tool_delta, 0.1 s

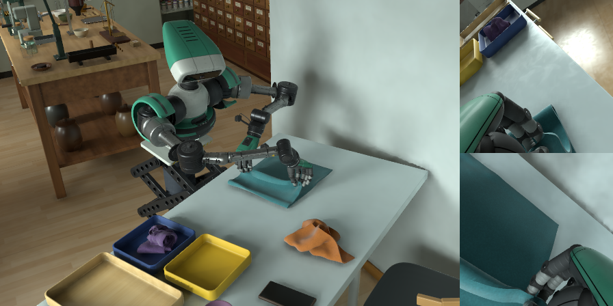R 198 1019 1632, 0 100 0, 62 0 78, 2, tips 18 41 122, 22 58 125, 4 59 125, -12 54 122, -28 56 109. L -1 1020 1771, 0 100 0, 62 0 78, 1, tips 17 -43 122, 21 -59 125, 3 -59 125, -13 -53 122, -28 -54 110. Base. Camera 1075, -3 47 88, 100 6 0

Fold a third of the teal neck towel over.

R500512509500500500498t501520491i498487495m500493497r500501500l500500500 L500509509500500500499t501481491i499516494m501509496r500500500l500500500 B500500500
